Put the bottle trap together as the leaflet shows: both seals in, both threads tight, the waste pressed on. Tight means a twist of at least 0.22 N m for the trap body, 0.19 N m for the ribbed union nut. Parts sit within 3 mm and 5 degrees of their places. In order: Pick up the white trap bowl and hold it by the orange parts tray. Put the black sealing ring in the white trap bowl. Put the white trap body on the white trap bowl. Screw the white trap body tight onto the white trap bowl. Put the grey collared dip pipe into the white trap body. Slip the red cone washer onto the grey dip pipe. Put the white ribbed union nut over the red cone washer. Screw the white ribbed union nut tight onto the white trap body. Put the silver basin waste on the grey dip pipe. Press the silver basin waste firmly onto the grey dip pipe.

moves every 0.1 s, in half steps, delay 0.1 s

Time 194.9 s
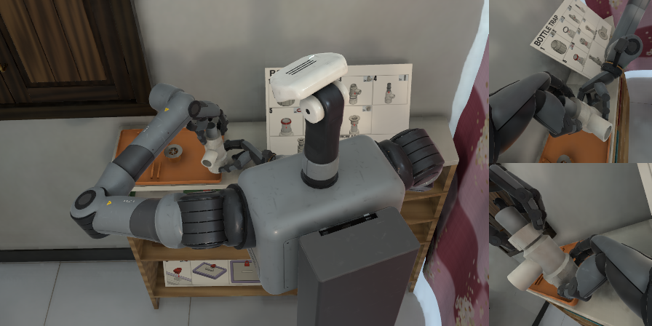C549 R465818527405530488487499599050t517513624i527580625m506579625r486542557e591782478 L460790527501600499422500438041t517483624i526426625m506426625r487458557e404748432

Ri501482497m498482495 L503500500501552498500
Ri501482497m498482495 L502500501500550500500t503466490i499517496m500516494r500499499
Ri501482497m498482495 L500500500500550500500t503462488i499519495m500517493
Ri501482497m498482495 L500500500501552498500m500517494
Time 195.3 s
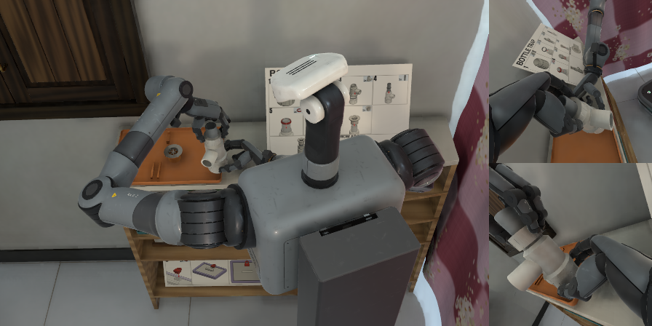C549 R465818526405530488487498599050t517513624i527580625m506579625r486542557e591782478 L460790527502600499404502472041t519483624i526426625m506427625r487458557e407748439

Ri501482497m498482495 L500498500501552498500t501468491i499516496m500514495
Ri501482497m498482495 L501498498502550501500t501471493i499515497m500513496
Ri501482497m498482495 L501500498502550501500t499468491i499517496m500514495
Rt504538490i501482497m498483495 L501500498501552498500t497465490i499519496m500515495
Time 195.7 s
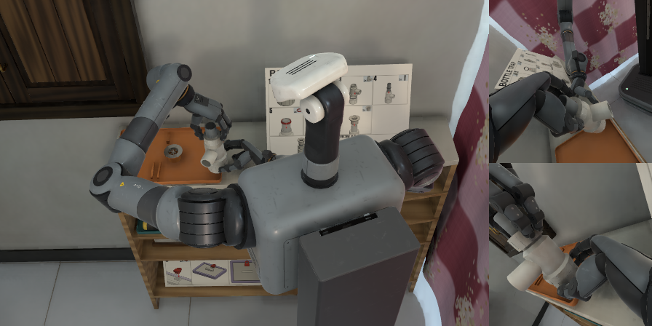C549 R465818527405530489488498599050t517512624i527580624m506578625r486542557e591782477 L460790527502600500400502509040t521483624i526425625m506428624r486457556e413746448

R500500500500500500500i501483497m498483496 L501498498500486500500t496463488i498520495
Ri501483497m498484496
Ri501483498m498484496
Ri501483498m498483496
